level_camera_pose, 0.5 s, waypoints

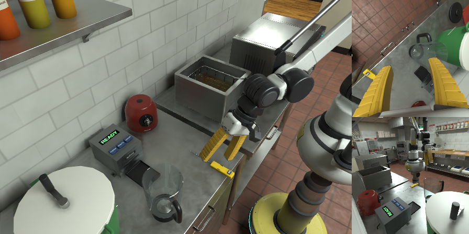R 122 645 506, -40 91 -16, -83 -42 -37, 83. Camera 1838, -1 68 74, 100 1 0
R531661377460591484417458463083

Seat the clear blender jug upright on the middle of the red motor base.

R507684375452586484418449473083
